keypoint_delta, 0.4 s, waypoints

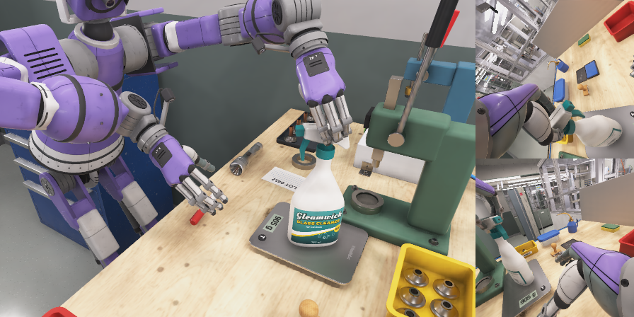R -46 411 574, 71 68 17, 23 0 -97, 96, tips 15 -13 123, 21 104 125, 4 106 125, -12 107 122. L 156 282 547, 35 94 1, -2 0 100, 23, tips 14 -27 124, 19 -65 126, 3 -65 125, -13 -65 121. Camera 555, 0 52 85, 100 0 0

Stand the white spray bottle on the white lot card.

R500500500t500500500i500501500m500500500r500500500 L500500500500500523501500477t501512500i501488500m500487500r500486500
